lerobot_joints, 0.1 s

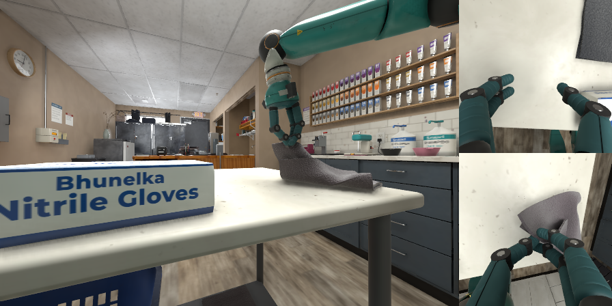R joints 152 83 -107 104 -72 96 -43, 498 -308 961, 1 -20 -98, 1 -98 20, 0, tips 0 -2 145, 12 10 148, -12 0 144. L joints 121 94 -64 117 -81 92 -36, 498 291 971, 29 0 -96, 1 -100 0, 70, tips 0 44 146, 12 -42 147, -12 -43 147. Torso joints 334. Head -20 0. Camera 174 -30 928, 94 -33 0, -33 -94 0
{"right_j1.pos": 152.0, "right_j2.pos": 82.9, "right_j3.pos": -107.1, "right_j4.pos": 104.4, "right_j5.pos": -72.5, "right_j6.pos": 96.4, "right_j7.pos": -43.4, "right_grip.pos": 0, "right_thumb_x.pos": 0.0, "right_thumb_y.pos": -2.1, "right_thumb_z.pos": 144.9, "right_index_x.pos": 11.5, "right_index_y.pos": 9.8, "right_index_z.pos": 147.6, "right_middle_x.pos": -11.5, "right_middle_y.pos": -0.3, "right_middle_z.pos": 144.1, "left_j1.pos": 120.8, "left_j2.pos": 94.3, "left_j3.pos": -64.3, "left_j4.pos": 117.5, "left_j5.pos": -81.2, "left_j6.pos": 91.6, "left_j7.pos": -36.4, "left_grip.pos": 55, "left_thumb_x.pos": 0.0, "left_thumb_y.pos": 44.2, "left_thumb_z.pos": 145.7, "left_index_x.pos": 11.5, "left_index_y.pos": -42.5, "left_index_z.pos": 146.9, "left_middle_x.pos": -11.5, "left_middle_y.pos": -43.1, "left_middle_z.pos": 146.7, "t1.pos": 334.2, "pan.pos": -19.5, "tilt.pos": -0.2}

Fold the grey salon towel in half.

{"right_j1.pos": 151.5, "right_j2.pos": 77.4, "right_j3.pos": -107.7, "right_j4.pos": 107.3, "right_j5.pos": -74.4, "right_j6.pos": 97.6, "right_j7.pos": -36.5, "right_grip.pos": 0, "right_thumb_x.pos": 0.0, "right_thumb_y.pos": 10.2, "right_thumb_z.pos": 138.0, "right_index_x.pos": 11.5, "right_index_y.pos": -3.8, "right_index_z.pos": 141.8, "right_middle_x.pos": -11.5, "right_middle_y.pos": -5.3, "right_middle_z.pos": 141.6, "left_j1.pos": 120.7, "left_j2.pos": 94.4, "left_j3.pos": -64.3, "left_j4.pos": 117.5, "left_j5.pos": -81.2, "left_j6.pos": 91.6, "left_j7.pos": -36.4, "left_grip.pos": 55, "left_thumb_x.pos": 0.0, "left_thumb_y.pos": 44.5, "left_thumb_z.pos": 145.7, "left_index_x.pos": 11.5, "left_index_y.pos": -42.8, "left_index_z.pos": 146.9, "left_middle_x.pos": -11.5, "left_middle_y.pos": -42.7, "left_middle_z.pos": 146.7, "t1.pos": 334.2, "pan.pos": -19.5, "tilt.pos": -0.2}
